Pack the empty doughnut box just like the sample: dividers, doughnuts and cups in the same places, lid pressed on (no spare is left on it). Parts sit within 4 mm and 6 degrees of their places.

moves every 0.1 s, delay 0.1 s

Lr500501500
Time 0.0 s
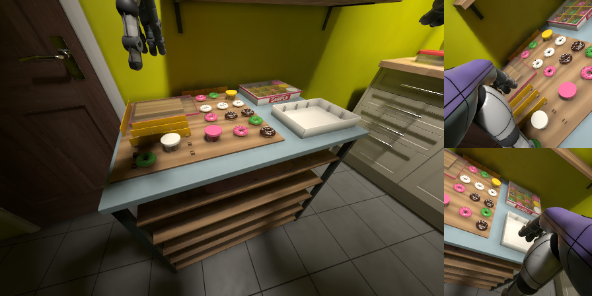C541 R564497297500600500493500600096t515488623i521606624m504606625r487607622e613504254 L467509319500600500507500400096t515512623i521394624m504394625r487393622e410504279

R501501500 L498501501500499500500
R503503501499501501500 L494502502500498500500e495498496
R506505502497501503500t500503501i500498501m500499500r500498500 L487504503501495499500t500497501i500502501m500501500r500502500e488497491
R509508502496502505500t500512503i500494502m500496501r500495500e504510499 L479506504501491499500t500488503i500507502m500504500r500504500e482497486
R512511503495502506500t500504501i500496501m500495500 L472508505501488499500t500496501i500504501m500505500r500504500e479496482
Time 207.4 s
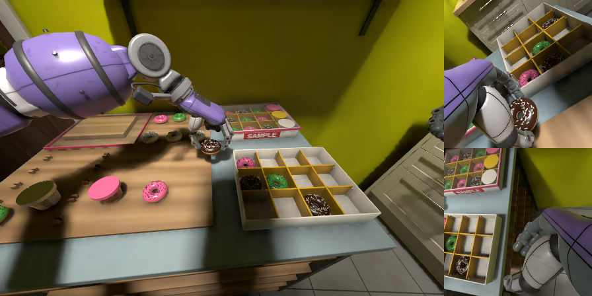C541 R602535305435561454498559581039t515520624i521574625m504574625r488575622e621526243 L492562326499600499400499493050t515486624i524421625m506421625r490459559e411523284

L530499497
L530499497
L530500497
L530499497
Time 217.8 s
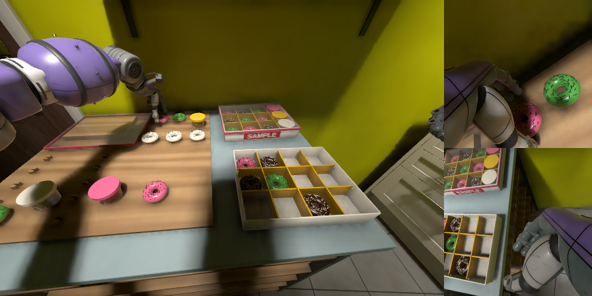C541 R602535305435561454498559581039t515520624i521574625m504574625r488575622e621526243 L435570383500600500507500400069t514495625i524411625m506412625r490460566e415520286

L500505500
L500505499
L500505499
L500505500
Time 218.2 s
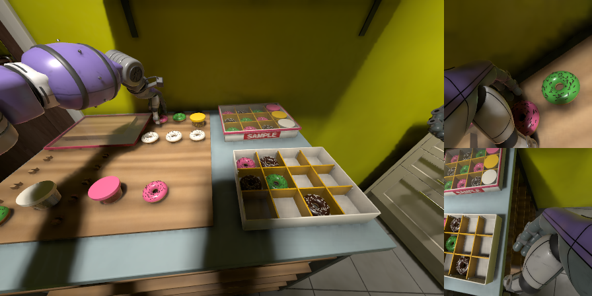C541 R602535305435561454498559581039t515520624i521574625m504574625r488575622e621526243 L435572383500600500507500400069t514495625i524411625m506412625r490460566e415521286

L500504500
L500503500
hold
hold
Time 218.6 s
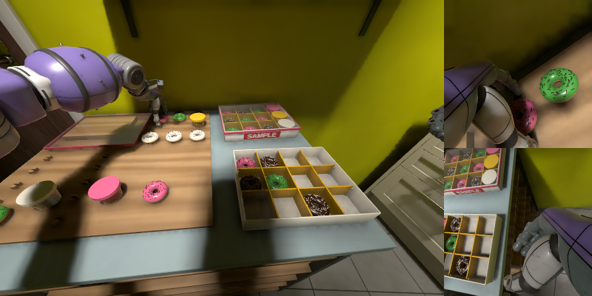C541 R602535305435561454498559581039t515520624i521574625m504574625r488575622e621526243 L435573383500600500507500400069t514495625i524411625m506412625r490460566e415521286

L500500500
hold
Lt501498500i500502500m500503500
Lt501493500i500508500m500508500
Lt500489500i500511500m500510500
Lt500497500i500501500m500501500
Lt500495500i500502500m500502500r500500497
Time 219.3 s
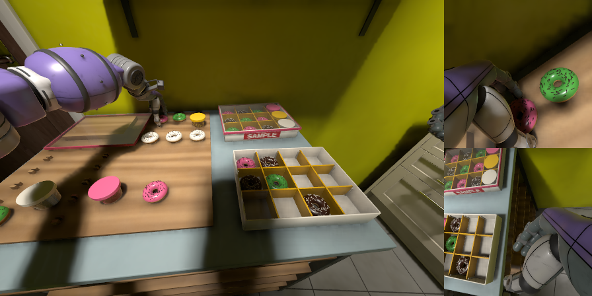C541 R602535305435561454498559581039t515520624i521574625m504574625r488575622e621526243 L435573383500600500507500400053t515488625i524420625m506420625r490460566e415521286

Lt500502500m501500500r500501500
Lt500497500i500504500m500503500r500500499
Lt500496500i500504500m500504500r500499498
Lr500500497
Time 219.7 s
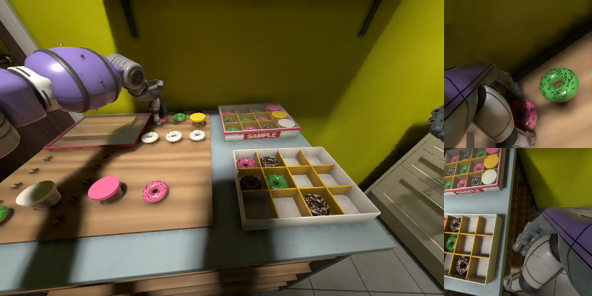C541 R602535305435561454498559581039t515520624i521574625m504574625r488575622e621526243 L435573383500600500507500400051t515487625i524421626m506420625r490459564e415521286

Lt500495499i500503499m500504499r500500497
Lt500494499r500500497
Li500503499m500504499
Lr500499498
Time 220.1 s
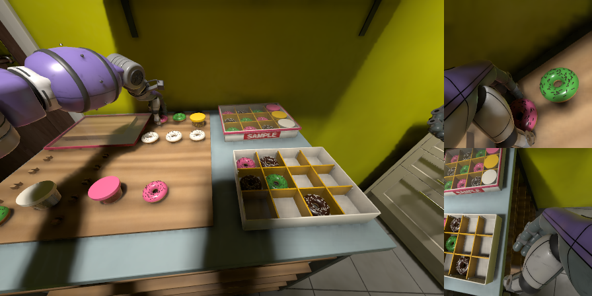C541 R602535305435561454498559581039t515520624i521574625m504574625r488575622e621526243 L435573383500600500507500400050t515486624i524423625m506422625r490459560e415521286

hold
L500497500
L500494500
L501488500
L502483500
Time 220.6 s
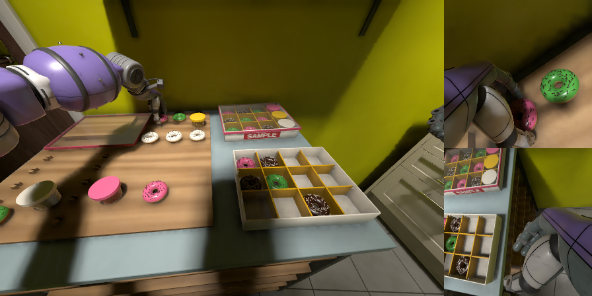C541 R602535305435561454498559581039t515520624i521574625m504574625r488575622e621526243 L435572383500600500507500400050t515486624i524423625m506422625r490458559e415520286

L505479497
L509478494
L516484488e496485496
L522493484
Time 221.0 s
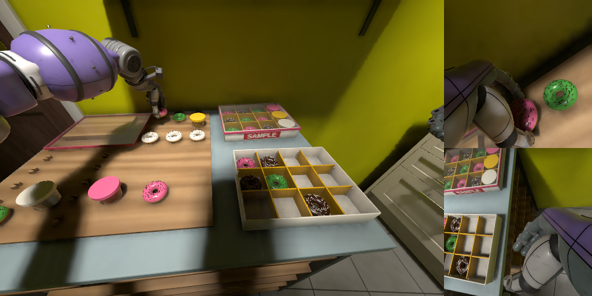C541 R602535305435561454498559581039t515520624i521574625m504574625r488575622e621526242 L438563381500600501507501400050t515486624i524423625m506422625r490458559e414515285

L525498482
L526501481
L527499481
L527500482e501491498
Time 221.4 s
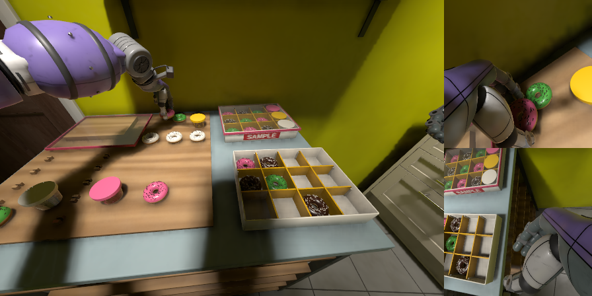C541 R602536305435561454498559581039t515520624i521574625m504574625r488575622e621526242 L449563374500600501507501400050t515486624i524423625m506422625r490458559e412513283

L527500483
L527500483
L527499482
L525499483
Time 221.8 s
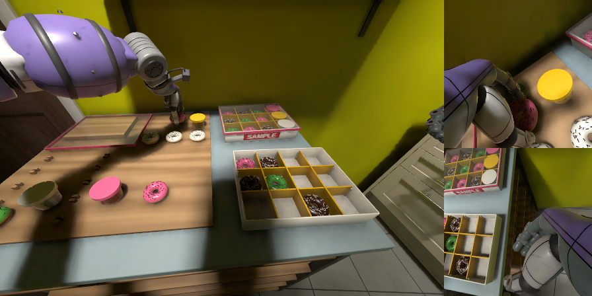C541 R602535305435561454498559581039t515520624i521574625m504574625r488575622e621526242 L460563366500600501508501400050t515486624i524423625m506422625r490458559e413510283

L525500482e506493501
L526500482
L526499482
L526499482
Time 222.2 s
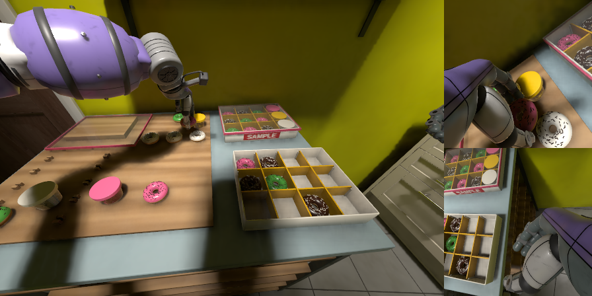C541 R601535305435561454498559581039t515520624i521574625m504574625r488575622e621526242 L471563358500600501508501400050t515486624i524423625m506422625r490458559e416507284

L526499483e511493502
L526500482499501500500
L527500481
L526500482
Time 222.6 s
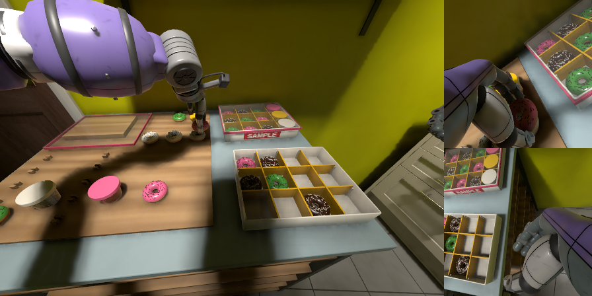C541 R602534305435561454498559581039t515520624i521574625m504574625r488575622e621526243 L482561350500600500507500400049t515486624i524423625m506422625r490458559e421504284

L526500483
L526500485e516493503
L526500484
L527499483
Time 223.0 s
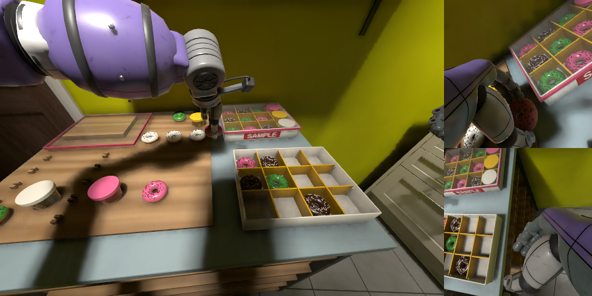C541 R602535305435561454498559581039t515520624i521574625m504574625r488575622e621526243 L493562343500600500507500400049t515486624i524423625m506422625r490458559e428501286

L526500482
L526501482e516502505
L526501482e516507506
L526500482
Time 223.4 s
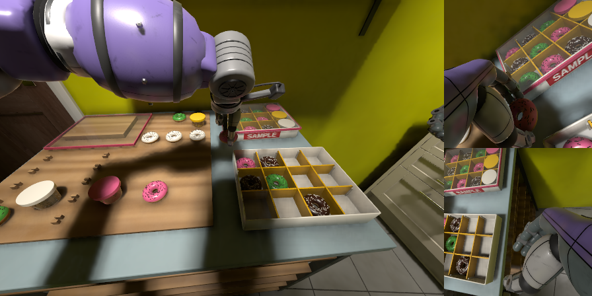C541 R601535305435561454498559581039t515520624i521574625m504574625r488575622e621526243 L504562336500600500507500400049t515486624i524423625m506422625r490458559e435503288

L525500482
L526498483
L526499482
L525499483
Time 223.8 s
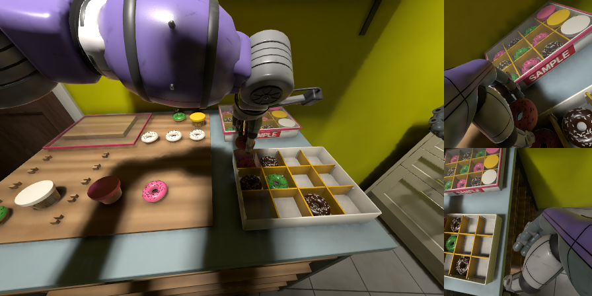C541 R602534305435561454498559581039t515520624i521574625m504574625r488575622e621526243 L516561328500600500507500400049t515486624i524423625m506422625r490458559e444502289

L526499482500501499500
L526499482
L527499481e524506502
L527499481e525515504
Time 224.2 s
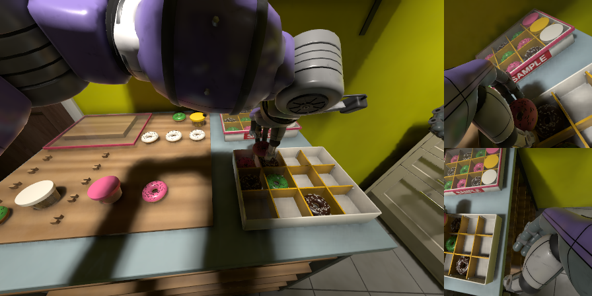C541 R602534305435561454498559581039t515520624i521574625m504574625r488575622e621525242 L527561321501600500506500400049t515486624i524423625m506422625r490458559e454502290

L526501482e525517503
L526501482
L527500482
L526501483
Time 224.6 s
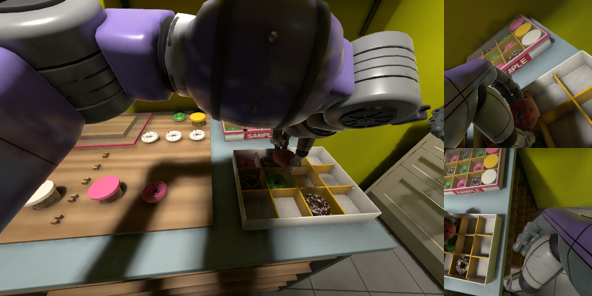C541 R602534305435561454498559581039t515520624i521574625m504574625r488575622e621526243 L538560313501600500506500400049t515486624i524423625m506422625r490458559e465507289

L521505486
L515508490
L509508494
L505505497
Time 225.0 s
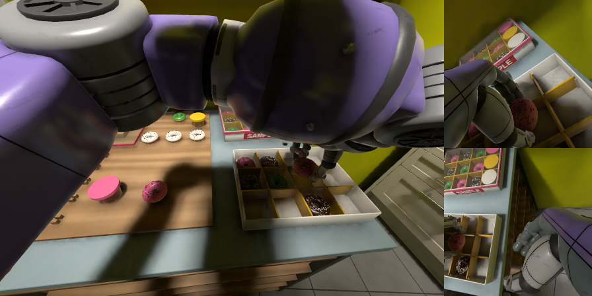C541 R602534305435561454498559581039t515520624i521574625m504574625r488575622e621526243 L546563307501600500506500400049t515486624i524423625m506422625r490458559e472508288

L502502498
L501501499
hold
hold
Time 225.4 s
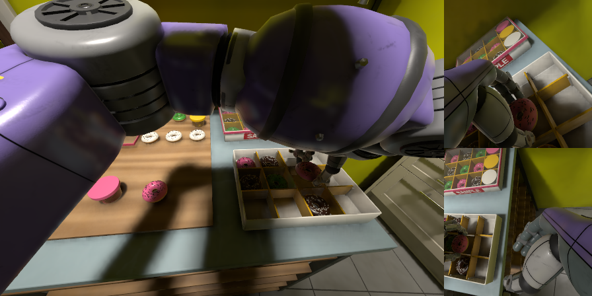C541 R602534305435561454498559581039t515520624i521574625m504574625r488575622e621526243 L547564307501600500506500400049t515486624i524423625m506422625r490458559e473509288

hold
L500501500
L500502501
L500503501
L500503500
hold
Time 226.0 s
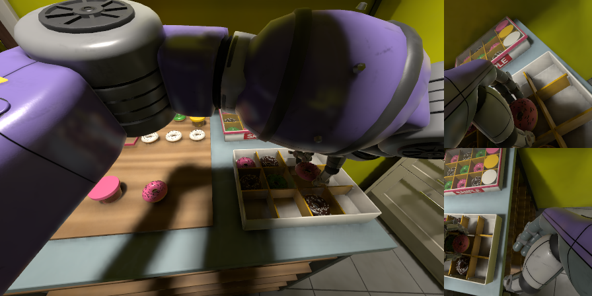C541 R602534305435561454498559581039t515520624i521574625m504574625r488575622e621526243 L547565307501600500506500400049t515486624i524423625m506422625r490458559e473509288

hold
Lt501494500i499502501
hold
hold
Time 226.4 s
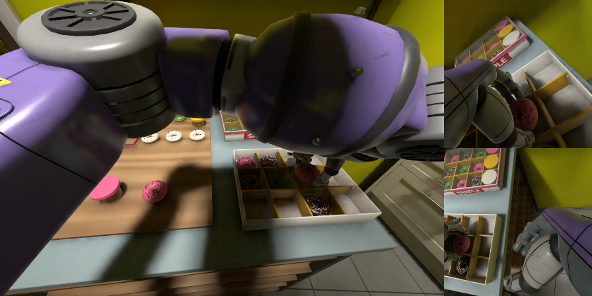C541 R602534305435561454498559581039t515520624i521574625m504574625r488575622e621526243 L547565307501600500506500400050t515486624i523422625m506422625r490458559e473510288

L500501500t501496500m500503500
L500502499t500497500r500500501
L500502499i500501500m500502500r500500502
hold
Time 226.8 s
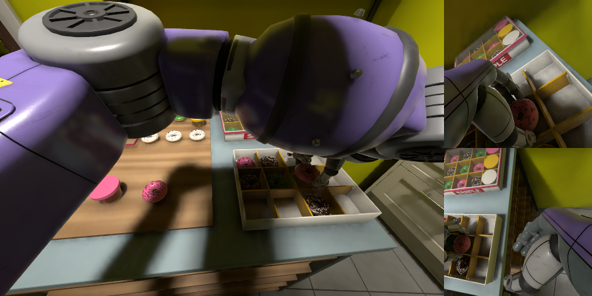C541 R602534305435561454498559581039t515520624i521574625m504574625r488575622e621526243 L547566307501600500506500400050t516487625i523423626m506422625r490459560e473510288

L500501500t499497500r500501502
hold
hold
Lr500500501
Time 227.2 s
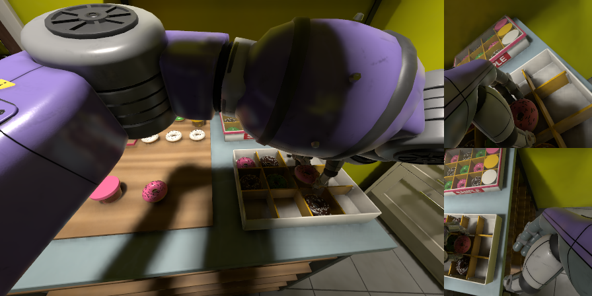C541 R602534305435561454498559581039t515520624i521574625m504574625r488575622e621526243 L547566307501600500506500400050t515487625i523423626m506422625r490459562e473510288

Lt500498500m500501500
Lt500499500i500501500
Lt500501500i500499500m500499500r500500499
Lt500501500i500498500
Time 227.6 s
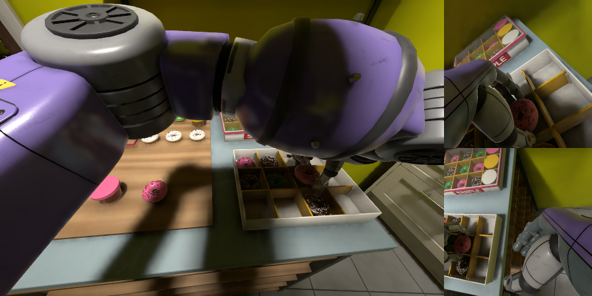C541 R602534305435561454498559581039t515520624i521574625m504574625r488575622e621526243 L547566307501600500506500400051t515488625i523422626m506421626r490459563e473510288

Lt500502500i500497500m500498500
Lt500503500i500497500m500497500
Lt500506500i500493500m500494500r500500501
Lt500504500i500493500m500494500r500500503
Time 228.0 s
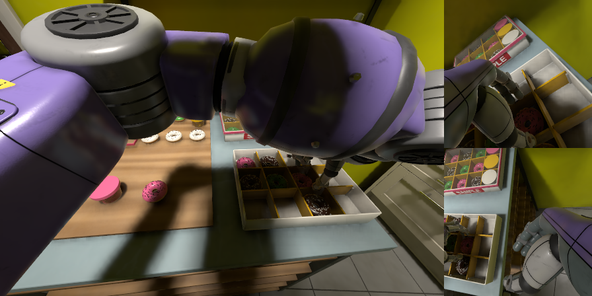C541 R602534305435561454498559581039t515520624i521574625m504574625r488575622e621526243 L547566307501600500506500400059t515491625i523418626m506417626r490459562e473510288

Lt500502500
Li500499500r500500503
Lt500499500
hold
hold
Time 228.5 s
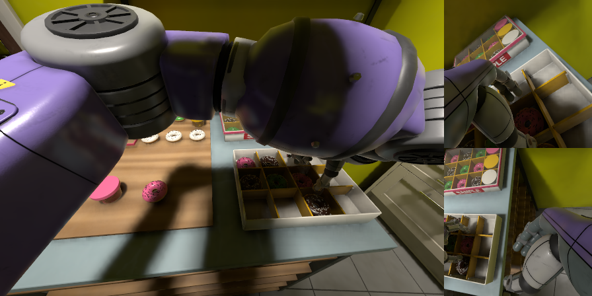C541 R602534305435561454498559581039t515520624i521574625m504574625r488575622e621526243 L547566307501600500506500400064t515493625i523414626m506414626r490459566e473510288

L500498501
L499496502m500502500
L499497506i500498500m500501500
L499499510500500501500r500500499
L498500512t500497500i500502500m500503500r500500501
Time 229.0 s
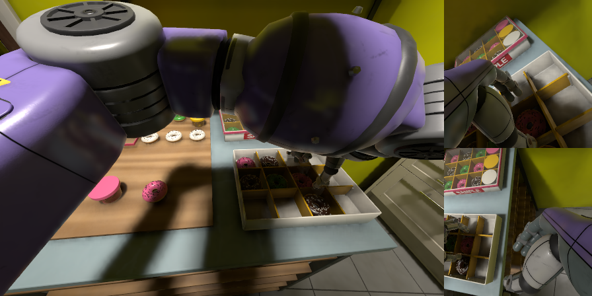C541 R602534305435561454498559581039t515520624i521574625m504574625r488575622e621526243 L547565308501600500506500400064t515493625i523413626m506415626r490459566e473510288

L498499512i500505500m500505500
L498500511i500507500r500500501
L499502511t500497500i500503500
L500506507i500503500
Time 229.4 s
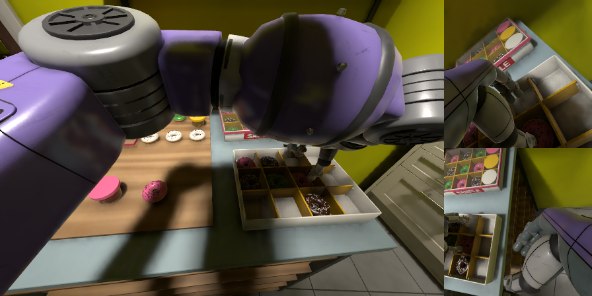C541 R602534305435561454498559581039t515520624i521574625m504574625r488575622e621526243 L546565313500600500506500400057t515490625i523418626m506419626r490459567e472511289

L500509503t500501500i500500499m500501500
Re500499500 L499509501t500500499i500501499r500500499e499511503
L499507500t500499500
L500504500i500501500
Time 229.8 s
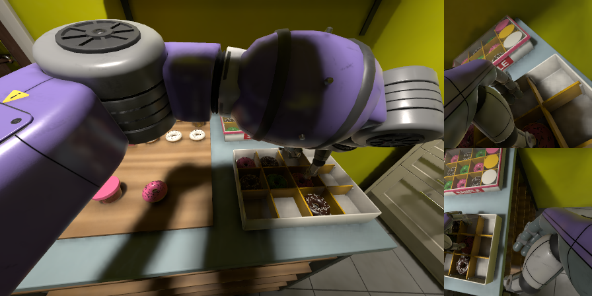C541 R602534305435561454498559581039t515520624i521574625m504574625r488575622e621526243 L546568315500600500506500400054t515489624i523419625m506420626r490459566e471514290

Lt500498500
hold
hold
L499500500
L499501500
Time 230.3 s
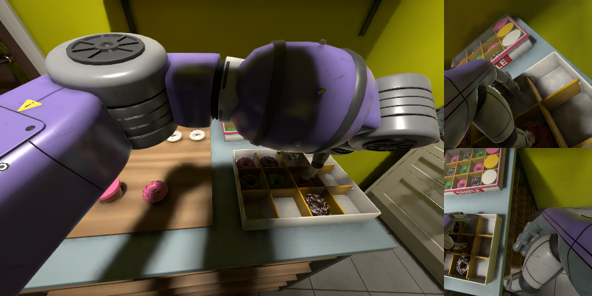C541 R602535305435561454498559581039t515520624i521574625m504574625r488575622e621526243 L546569315500600500506500400052t515487624i523420625m506420626r490460566e472515290

L499502500
L500503500
L500503500
L499502500
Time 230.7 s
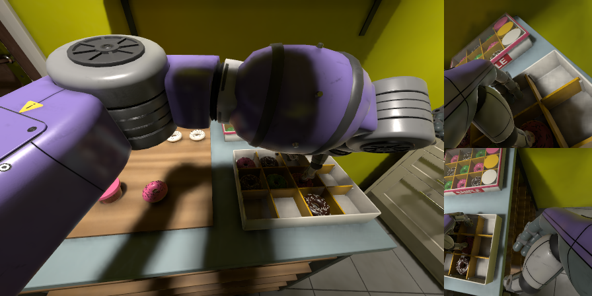C541 R602535305435561454498559581039t515520624i521574625m504574625r488575622e621526243 L546570315500600500506500400052t515487624i523420625m506420626r490460566e471515290

L499502500
L498503500
L499503500
L500503501
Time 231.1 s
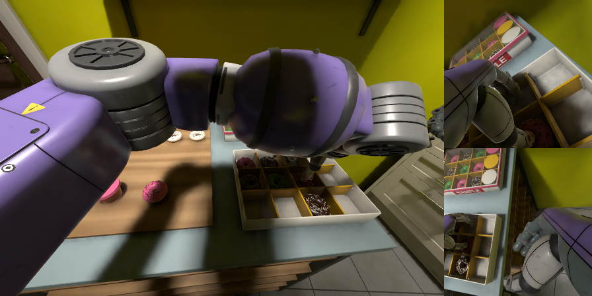C541 R602535305435561454498559581039t515520624i521574625m504574625r488575622e621526243 L545571315500600500506500400052t515487624i523420625m506420626r490460566e471516290

L502502501e501507501
L502502501
L502501501e501509501
L502500501
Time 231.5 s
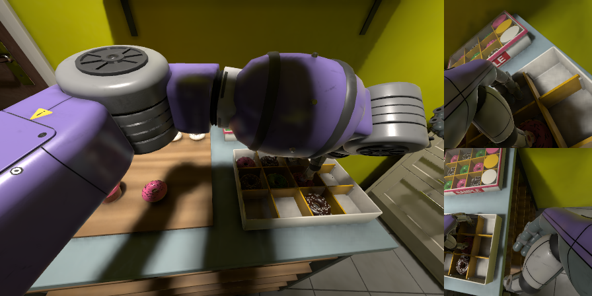C541 R602534305435561454498559581039t515520624i521574625m504574625r488575622e621526243 L546572315500600500506500400052t515487624i523420625m506420626r490459566e471518291

L501501501
Le498505501
hold
hold
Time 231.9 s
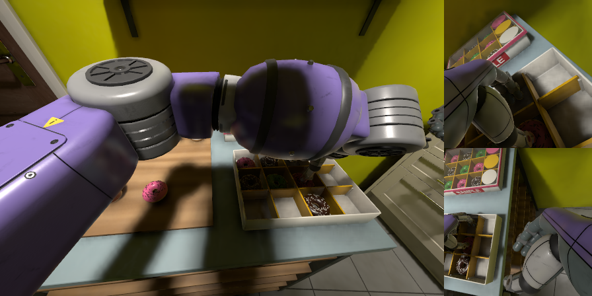C541 R602535305435561454498559581039t515520624i521574625m504574625r488575622e621526243 L546572315500600500506500400052t515487624i523420625m506420626r490460566e472520291

L500496500
L500491500
L500483500
L497476502t500501500i500499500m500498500
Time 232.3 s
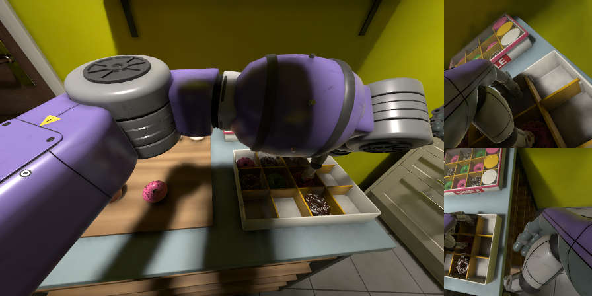C541 R602535305435561454498559581039t515520624i521574625m504574625r488575622e621526243 L546568315500600500506500400052t515487624i523420625m506420626r490460566e471518291

L488478507
L477484511t500502500i500497500m500497500
L469491515
L466496517t500502500i500498500m500498500
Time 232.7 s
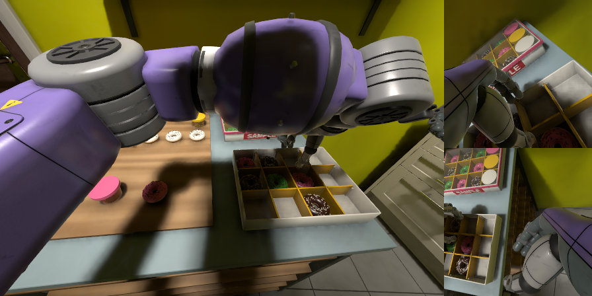C541 R602534305435561454498559581039t515520624i521574625m504574625r488575622e621526243 L537561320500600500506500400056t515488624i523418625m506417626r490460566e463515292

L466498517t500502500i500498500
L466498518t500503500m500498500e468497502
L466498518500499500500i500498500
L465499517t500502500i500498500m500498500
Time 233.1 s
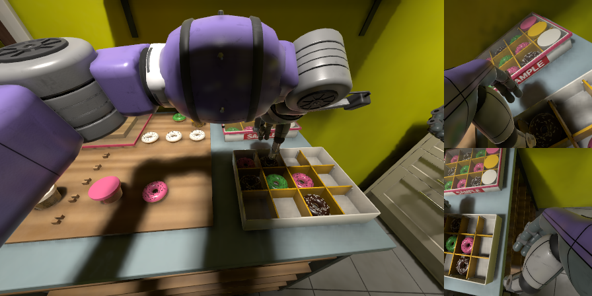C541 R601535305435561454498559581039t515520624i521574625m504574625r488575622e621526242 L523561327500600500506500400061t515491624i523416625m506415626r490460566e449515293

L465500518t500502500i500498500m500498500
L467499518t500502500i500498500m500498500
L467499519t500502500i500498500m500498500
L467499519t500502500i500498500m500498500e473500495
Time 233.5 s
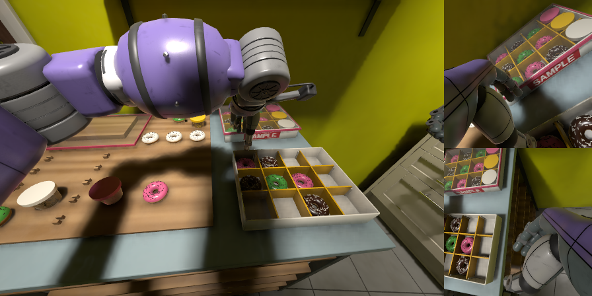C541 R602535305435561454498559581039t515520624i521574625m504574625r488575622e621526242 L509561335500600500507500400065t515493624i523413625m506413626r490460566e436517293

L467499521500499500500t500503500i500498500m500498500
L468499522
L470501523
L471500524
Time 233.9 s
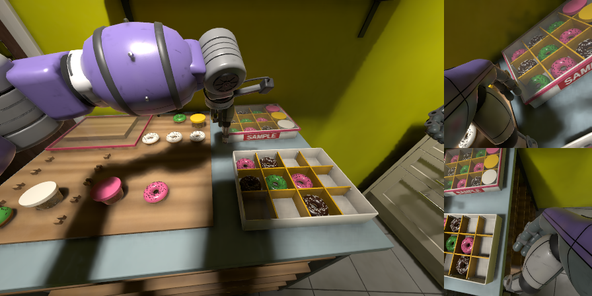C541 R601536305435561454498559581039t515520624i521574625m504574625r488575622e621526242 L495561344500600500507500400069t515495624i524411625m506411626r490460566e426519291

L472500524
L472500524
L471500526
L471501526e491500497
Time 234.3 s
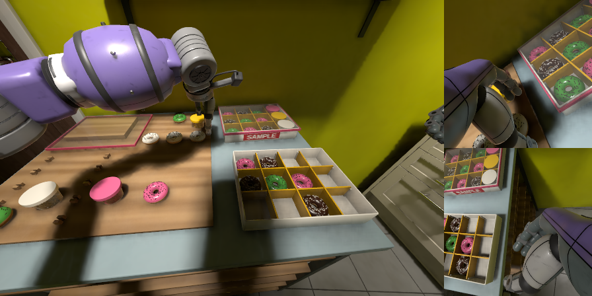C541 R601536305435561454498559581039t515520624i521574625m504574625r488575622e621526242 L483561355500600500507500400069t515496624i524411625m506411626r490460566e421521289

L472501527
L474500527
L475500528
L475502528
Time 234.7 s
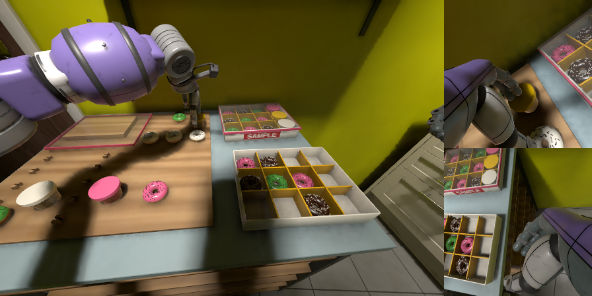C541 R602535305435561454498559581039t515520624i521574625m504574625r488575622e621526243 L471560366500600500507499400069t515496624i523411625m506411626r490460566e419521288

L475501529
L475500529
L475501528
L475503527
